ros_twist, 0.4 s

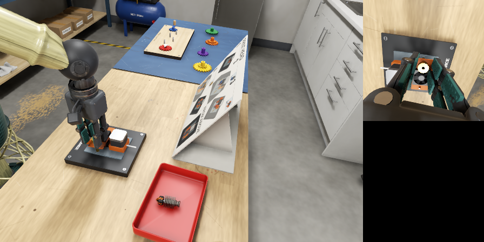R 643 92 87, 0 0 -100, -100 -6 0, 28. Camera 1025 -255 573, -26 71 -65, 91 41 8

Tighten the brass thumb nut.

twist: {linear: {x: 0.000, y: -0.002, z: 0.000}, angular: {x: 0.01, y: 0.00, z: 1.72}}
gripper: {position: 0.028}
